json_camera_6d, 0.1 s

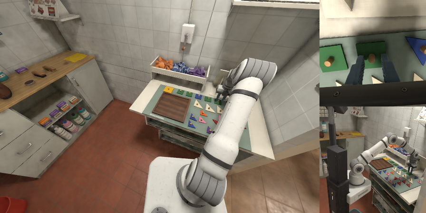R 485 -56 861, 0 65 76, 92 29 -25, 29. Base. Camera 662, 0 -65 -76
{"arm": {"position": [0.485, -0.056, 0.861], "rotation": [0.383, -0.703, 0.599, 0.924, 0.289, -0.252], "gripper": 0.029}, "base": [0.000, 0.000, 0.000]}

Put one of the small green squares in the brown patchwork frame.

{"arm": {"position": [0.485, -0.050, 0.868], "rotation": [0.383, -0.704, 0.598, 0.924, 0.288, -0.252], "gripper": 0.029}, "base": [0.000, 0.000, 0.000]}
